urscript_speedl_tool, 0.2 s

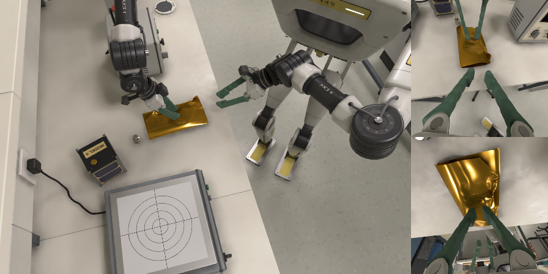R -129 904 613, 38 92 11, -27 0 96, 16. L 42 882 652, -77 64 2, 2 0 100, 26. Camera 951, -2 87 49, 100 2 0

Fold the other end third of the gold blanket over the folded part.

speedl(in_tool([0.000, -0.003, 0.000, 0.01, -0.01, -0.01]), a=5) # right
rq_move(221) # right
speedl(in_tool([0.000, 0.000, 0.000, 0.00, 0.00, 0.00]), a=5) # left
rq_move(201) # left
